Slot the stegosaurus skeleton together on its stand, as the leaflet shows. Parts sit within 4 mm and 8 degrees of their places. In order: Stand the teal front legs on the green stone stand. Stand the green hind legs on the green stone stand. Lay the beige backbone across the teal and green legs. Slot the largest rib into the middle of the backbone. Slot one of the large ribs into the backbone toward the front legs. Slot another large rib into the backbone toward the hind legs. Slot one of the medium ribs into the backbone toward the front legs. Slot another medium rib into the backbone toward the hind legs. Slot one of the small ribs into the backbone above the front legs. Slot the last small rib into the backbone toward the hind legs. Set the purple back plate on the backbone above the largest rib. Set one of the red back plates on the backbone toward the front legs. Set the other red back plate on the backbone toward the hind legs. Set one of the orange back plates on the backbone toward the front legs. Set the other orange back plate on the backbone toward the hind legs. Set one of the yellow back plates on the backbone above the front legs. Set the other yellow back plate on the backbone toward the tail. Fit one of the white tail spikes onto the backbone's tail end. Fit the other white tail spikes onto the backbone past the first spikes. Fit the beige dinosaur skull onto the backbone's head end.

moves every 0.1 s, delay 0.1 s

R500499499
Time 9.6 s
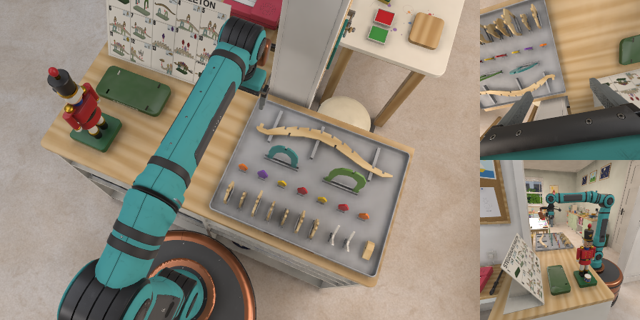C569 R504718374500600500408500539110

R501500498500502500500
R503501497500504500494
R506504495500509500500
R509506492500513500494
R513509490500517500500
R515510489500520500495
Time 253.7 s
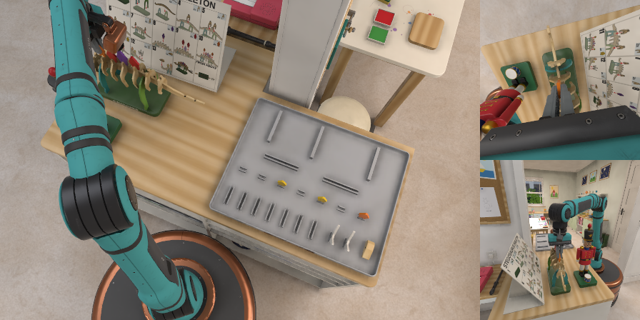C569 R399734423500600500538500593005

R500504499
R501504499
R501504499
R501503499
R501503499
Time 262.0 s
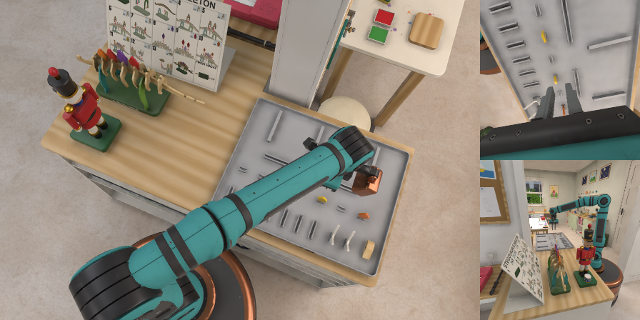C569 R566751328500600500539500592022

R557513465
R556513465
R554515467
R549518471
R537526479
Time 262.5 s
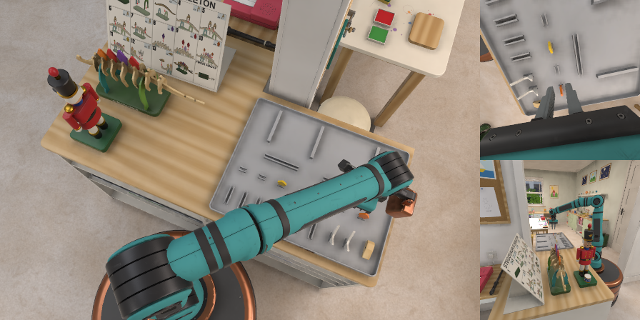C569 R588757315500600500539500592022

R523534487
R511538493
R504537497
R501531498
R500525498
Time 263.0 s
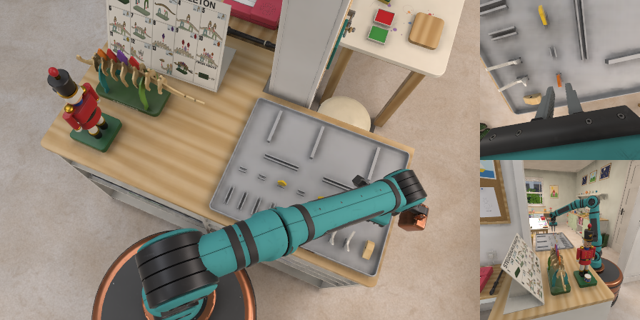C569 R598769310500600500539500592022

R500519499
R499513500
R499507500
hold
hold
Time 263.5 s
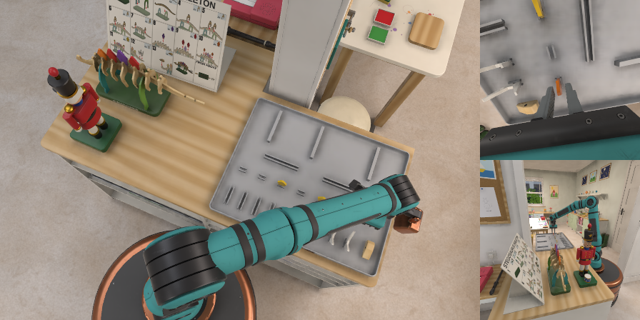C569 R598777309500600500539500592022

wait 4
R498499500
hold
hold
hold
R499498500500500500478
hold
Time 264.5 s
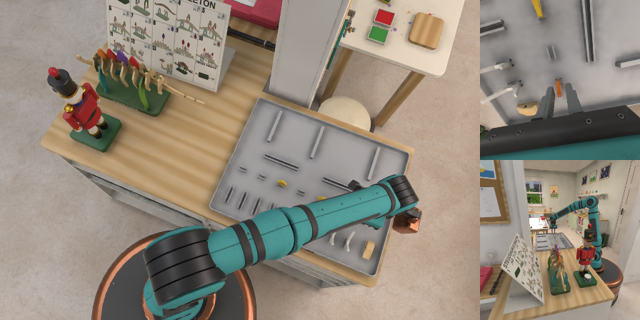C569 R598778309500600500539500592022

hold
hold
hold
hold
R498491499
